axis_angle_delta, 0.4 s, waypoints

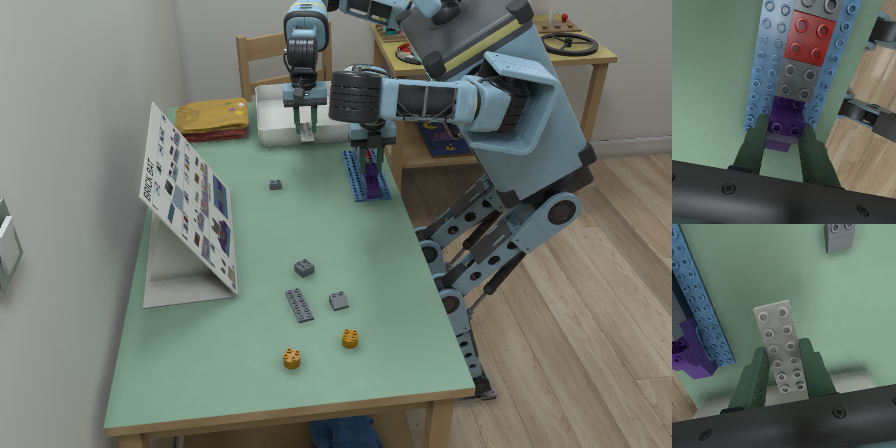R 460 -98 116, 0 0 -100, 100 1 0, 31. L 310 51 70, 1 0 -100, -100 -1 -1, 31. Base. Camera 559 1457 893, -9 -81 -57, -99 12 -1

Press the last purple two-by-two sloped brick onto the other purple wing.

right position: 0.0 0.0 0.0; gripper: 0.0
left position: 0.1 0.0 -0.6; gripper: 2.1
base: 0.0 0.0 0.0
